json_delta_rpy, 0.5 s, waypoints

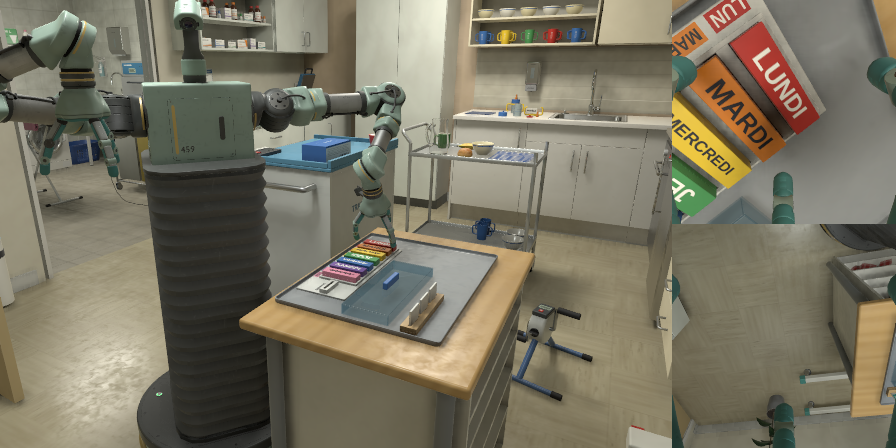R 374 -253 392, 0 0 -100, 0 100 0, 142, tips 0 -82 147, 71 41 147, -71 41 147. L 144 510 75, -24 29 -93, -57 73 38, 125, tips 0 69 147, 61 -36 147, -61 -36 147. Base. Camera 1453 -159 584, -88 35 -31, 37 93 0

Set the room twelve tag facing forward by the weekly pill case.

{"right": {"position": {"x": 0.3, "y": -0.1, "z": -0.2}}, "left": {"position": {"x": 115.2, "y": -24.0, "z": 20.6}, "rotation": {"roll": -5.7, "pitch": -3.1, "yaw": -8.3}, "grip": 0.64, "thumb": {"thumb_x": 0.0, "thumb_y": -11.7, "thumb_z": 0.0}, "index": {"index_x": -18.6, "index_y": 10.7, "index_z": -0.1}, "middle": {"middle_x": 18.7, "middle_y": 11.6, "middle_z": -0.1}}}
